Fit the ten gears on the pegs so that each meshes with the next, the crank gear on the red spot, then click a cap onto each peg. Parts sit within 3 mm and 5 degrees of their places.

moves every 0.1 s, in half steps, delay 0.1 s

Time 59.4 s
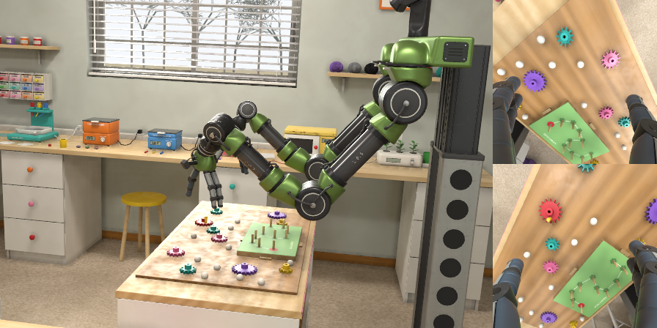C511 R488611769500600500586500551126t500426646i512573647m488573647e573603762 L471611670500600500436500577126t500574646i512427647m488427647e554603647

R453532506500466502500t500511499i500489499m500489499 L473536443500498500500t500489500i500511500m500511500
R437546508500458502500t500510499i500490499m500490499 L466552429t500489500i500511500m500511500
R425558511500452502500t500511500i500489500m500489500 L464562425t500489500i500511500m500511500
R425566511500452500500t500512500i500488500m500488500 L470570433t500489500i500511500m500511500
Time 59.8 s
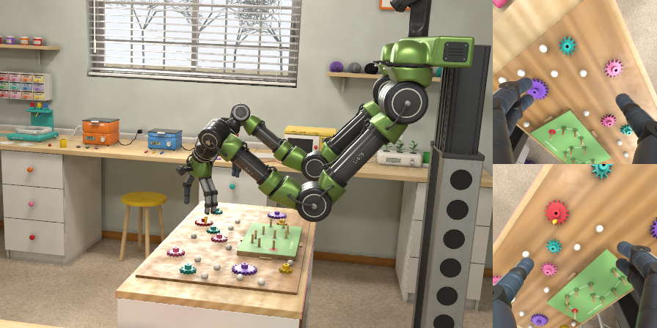C511 R482615770500600500578500563100t500440645i512558647m488558647e570600763 L467615663500600500435500576101t500560646i512442647m488442647e553603644

R429568510500452502500t500513500i500487500m500487500 L477574446t500489500i500511500m500511500
R443568507500458502500t500512500i500488500m500488500 L485574465t500489500i500511500m500511500
R457568506500464502500t500512500i500488500m500488500 L492576477t500489500i500511500m500511500
R474570504500472502500t500512500i500488500m500488500 L497576488t500489500i500512500m500512500
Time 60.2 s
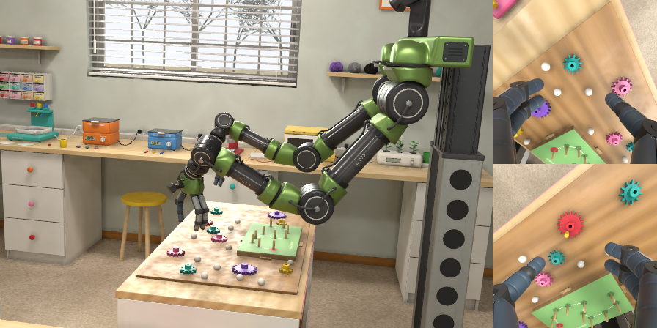C511 R470625771501600500559499581070t500456645i512543646m488543646e562592766 L463626654500600500435500576073t500546646i512456647m488456647e554604640

R484570503500478502500t500512500i500488500m500488500 L501576494t500488500i500512500m500512500
R494570501t500512500i500488500m500488500 L502574498t500488500i500512500m500512500
R498568500t500502500i500499500m500499500 L502574498t500488500i500512500m500512500
R500564500t500508498i500494499m500494499 L502568500t500492498i500506499m500506499
